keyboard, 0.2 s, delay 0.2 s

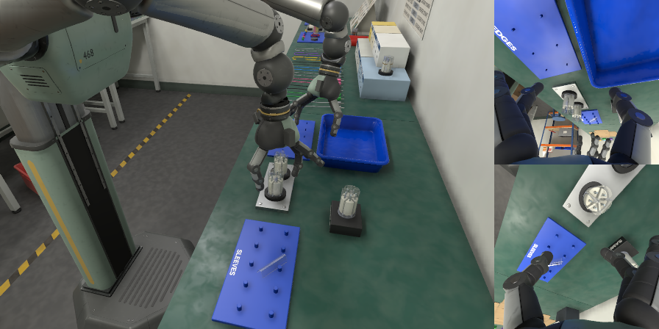R 57 436 562, 6 99 -9, 87 0 49, 76, tips 0 -48 145, 23 103 129, 0 46 146, -23 103 129. L 191 462 846, -23 93 -30, 80 0 -60, 105, tips 0 62 145, 23 -102 129, 0 -61 147, -23 -102 129. Base. Camera 568, -2 58 81, 100 3 0

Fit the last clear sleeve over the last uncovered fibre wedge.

R> a7 f8 s31 q2
